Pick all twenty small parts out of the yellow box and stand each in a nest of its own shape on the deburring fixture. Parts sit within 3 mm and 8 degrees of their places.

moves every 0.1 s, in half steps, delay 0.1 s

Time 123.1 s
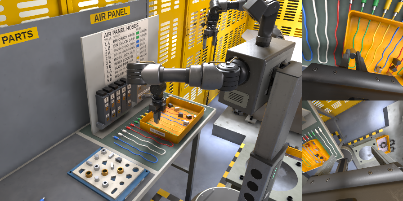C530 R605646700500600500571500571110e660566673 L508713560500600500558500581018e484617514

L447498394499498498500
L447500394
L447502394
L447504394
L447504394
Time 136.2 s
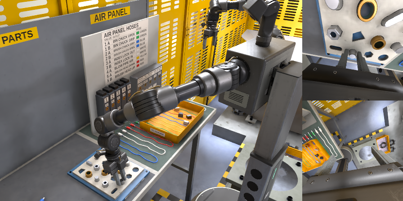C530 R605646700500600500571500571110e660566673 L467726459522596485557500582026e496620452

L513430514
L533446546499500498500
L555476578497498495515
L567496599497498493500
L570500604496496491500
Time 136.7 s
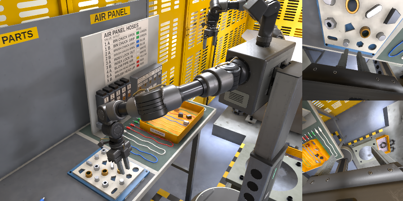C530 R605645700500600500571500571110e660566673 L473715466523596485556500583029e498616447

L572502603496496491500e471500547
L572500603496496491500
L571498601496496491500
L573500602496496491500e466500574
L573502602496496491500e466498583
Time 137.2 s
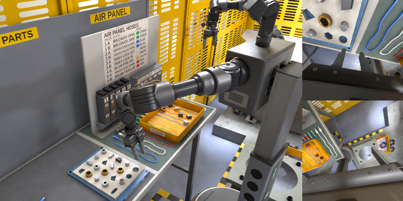C530 R605646700500600500571500571110e660566673 L490715491529594482554500584041e492617458

L572500605497496490500
L571500601497496490500
L571500601496496491500
L569500602496496491500
L571500601496496491500e486514604
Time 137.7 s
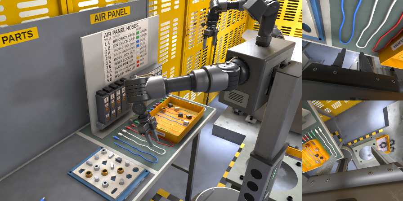C530 R605646700500600500571500571110e660566673 L509715518537591479551499586041e484619484

L571500601496498491500
L571498601497498493500
L572500603497496493500
L571498601497496493500
L571500601496496491500
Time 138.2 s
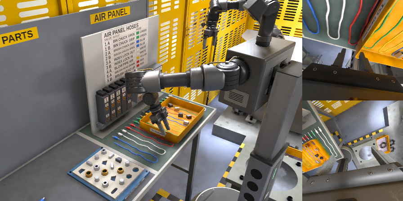C530 R605646700500600500571500571110e660566673 L524715540542588477549499587041e484623505

L570500600496496491500
L568500601496496491500e528518604
L571500601497498493500
L569502602497498493500
L569506598497496493500
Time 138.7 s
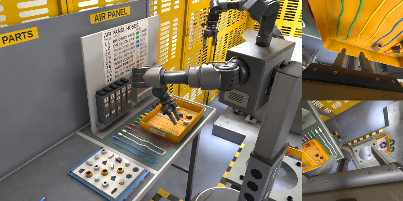C530 R605646700500600500571500571110e660566673 L541715564549583474547500588041e490628530

L559518587497496495500
L548528568
L528534540
L511532515
L501520502
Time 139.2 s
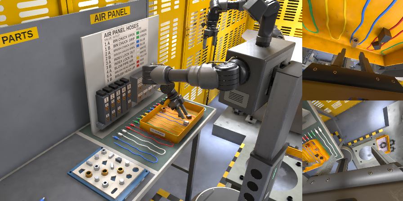C530 R605646700500600500571500571110e660566673 L555720583552581473545500589041e501635550

L497508499
hold
L500500500500500500500
hold
L500508500
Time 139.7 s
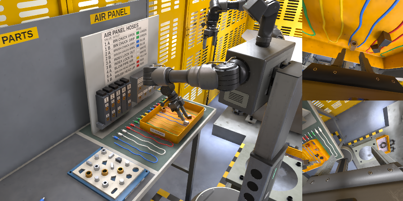C530 R605646700500600500571500571110e660566673 L555722583552581474545500589041e502636550

L499522498
L498536496499500498500
L501540497
L500534500
L500524500
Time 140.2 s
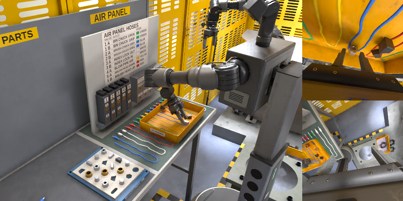C530 R605646700500600500571500571110e660566673 L555728583553580473545500589041e503639551

L499516498501500502460
L500508500501500502460
L500502500500500500460
L500500500500500500465
hold
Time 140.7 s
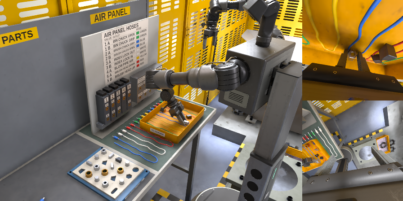C530 R605646700500600500571500571110e660566673 L555732583553581473545500589027e505642551

hold
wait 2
L500492500
L500480500
L492460488505504497500
L478444468516508497500
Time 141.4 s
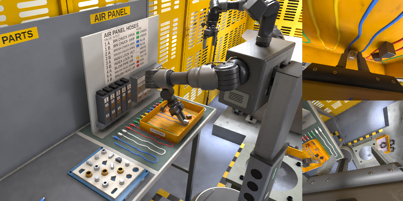C530 R605646700500600500571500571110e660566673 L554729583553581473545500589027e504641551

L463438445528516493500e433450406
L449444425537522494500
L443456412543526493500
L438464408547528495500
L437472406547528495500
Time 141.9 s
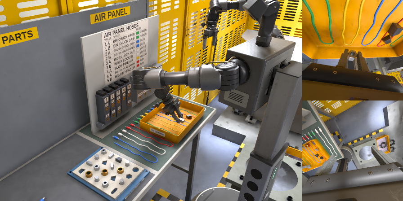C530 R605646700500600500571500571110e660566673 L544717568553584488558475577027e490631528

L435476407546528498500
L436482404545528501500
L435484407546528503500
L436488404544530503500e515472351
L435492405546530504500e527474356
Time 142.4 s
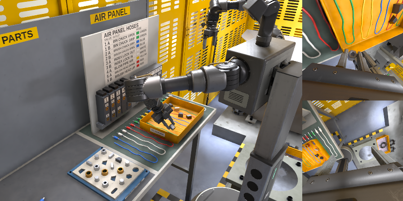C530 R605646700500600500571500571110e660566673 L528712545552585508573450546027e484624489

L436494404545528507500
L435496405546528509500
L435500405545528512500
L435500405545528512500
L435502405546526513500
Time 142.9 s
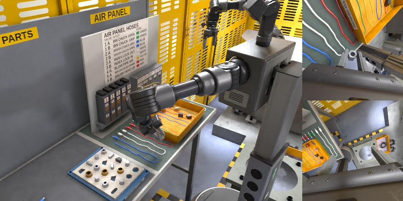C530 R605646700500600500571500571110e660566673 L512711522551581528583445506027e493619456

L435504405545526516500
L435506405546526518500
L437506406544526519500
L435508405544524519500
L435510405543524521500
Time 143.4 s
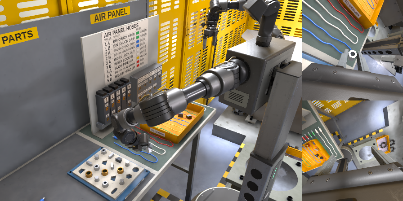C530 R605646700500600500571500571110e660566673 L496712499549573547587461469027e503617440

L436512409543522521500
L442514415540520523500
L445518422537516522500
L451520430529514519500
L456522437522512514500
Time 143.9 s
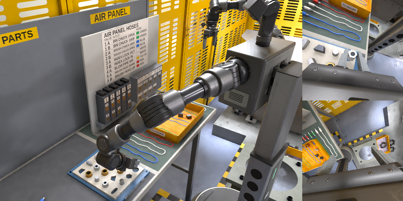C530 R605646700500600500571500571110e660566673 L481715478546562563584491447027e501621443

L469526455513508509500e496542515
L486528476
L497520493503500501500
L500510500
hold
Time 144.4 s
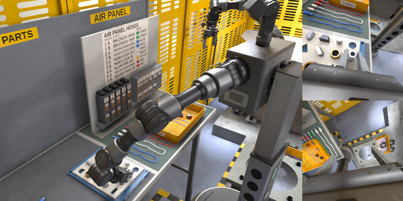C530 R605646700500600500571500571110e660566673 L475721470546559566582500443027e500630447

hold
hold
L501506502
L501514502
L501520502
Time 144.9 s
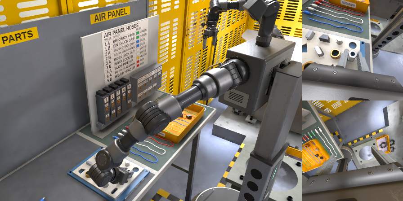C530 R605646700500600500571500571110e660566673 L476722470546559566582500443027e500631447

L503520501
L503516501
L503512501500498500510
L500506500500498500508
hold
